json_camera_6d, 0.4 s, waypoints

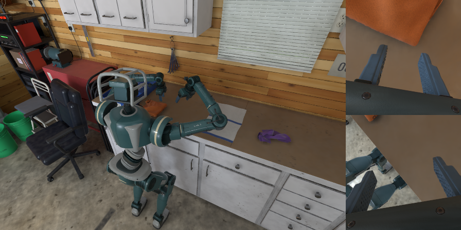R 67 -109 1333, -32 50 80, 84 -24 48, 82. L -90 -144 1549, 5 65 76, 28 -73 62, 46. Base. Camera 984, -5 -78 -63
{"right": {"position": [0.067, -0.109, 1.333], "rotation": [-0.435, -0.832, 0.344, 0.842, -0.240, 0.484], "gripper": 0.082}, "left": {"position": [-0.090, -0.144, 1.549], "rotation": [-0.958, -0.182, 0.221, 0.282, -0.735, 0.617], "gripper": 0.046}, "base": [0.000, 0.000, 0.000]}

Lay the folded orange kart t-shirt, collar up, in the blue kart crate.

{"right": {"position": [0.044, -0.102, 1.347], "rotation": [-0.320, -0.854, 0.411, 0.902, -0.143, 0.406], "gripper": 0.076}, "left": {"position": [-0.082, -0.152, 1.561], "rotation": [-0.836, -0.413, 0.363, 0.549, -0.655, 0.520], "gripper": 0.046}, "base": [0.000, 0.000, 0.000]}
